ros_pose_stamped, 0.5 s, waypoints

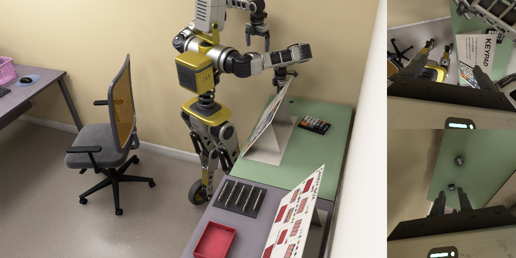R 433 -156 46, 0 -1 -100, -53 -85 1, 30. L 260 -130 422, 0 0 -100, 0 -100 0, 110. Base. Camera -1010 -1199 1197, 47 64 -61, 74 -66 -12
right_pose: {position: {x: 0.4333, y: -0.1557, z: 0.0456}, orientation: {x: 0.961, y: -0.275, z: 0.002, w: 0.003}}
right_gripper: {position: 0.0300}
left_pose: {position: {x: 0.2596, y: -0.1305, z: 0.4221}, orientation: {x: 1.000, y: 0.001, z: 0.000, w: 0.000}}
left_gripper: {position: 0.1100}
base: {forward: 0.0000, left: 0.0000, turn_left: 0.000}

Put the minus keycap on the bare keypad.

right_pose: {position: {x: 0.4328, y: -0.1571, z: 0.0205}, orientation: {x: 0.960, y: -0.279, z: 0.002, w: -0.001}}
left_pose: {position: {x: 0.2596, y: -0.1307, z: 0.4219}, orientation: {x: 1.000, y: 0.001, z: 0.000, w: 0.000}}
base: {forward: 0.0001, left: 0.0000, turn_left: 0.000}
